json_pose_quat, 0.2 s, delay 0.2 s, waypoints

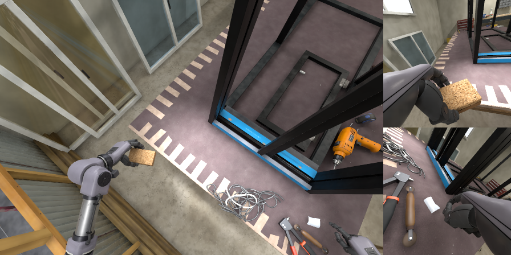R 24 -631 54, 9 0 -100, 99 13 9, 0, tips 33 78 95, 26 111 121, 5 40 64, -11 38 58, -27 36 54. L 372 228 177, -6 -42 -90, -98 17 -2, 57, tips 15 -10 124, 24 -82 125, 5 -83 126, -14 -83 122, -34 -76 110. Base. Camera 216 -1 908, 36 0 -93, -1 -100 0
{"right": {"position": [0.024, -0.631, 0.054], "rotation": [0.031, 0.659, 0.751, 0.031], "gripper": 0.000, "thumb": [0.033, 0.078, 0.095], "index": [0.026, 0.111, 0.121], "middle": [0.005, 0.040, 0.064], "ring": [-0.011, 0.038, 0.058], "little": [-0.027, 0.036, 0.054]}, "left": {"position": [0.372, 0.228, 0.177], "rotation": [0.163, 0.626, -0.748, 0.148], "gripper": 0.057, "thumb": [0.015, -0.010, 0.124], "index": [0.024, -0.082, 0.125], "middle": [0.005, -0.083, 0.126], "ring": [-0.014, -0.083, 0.122], "little": [-0.034, -0.076, 0.110]}, "base": [0.000, 0.000, 0.000]}

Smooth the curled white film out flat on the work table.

{"right": {"position": [0.024, -0.629, 0.054], "rotation": [0.030, 0.656, 0.753, 0.033], "thumb": [0.034, 0.079, 0.095], "middle": [0.005, 0.040, 0.063]}, "left": {"position": [0.370, 0.232, 0.175], "rotation": [0.163, 0.627, -0.748, 0.143], "gripper": 0.043, "thumb": [0.016, -0.028, 0.123], "index": [0.023, -0.070, 0.124], "middle": [0.005, -0.077, 0.124], "ring": [-0.015, -0.079, 0.121], "little": [-0.035, -0.076, 0.110]}}
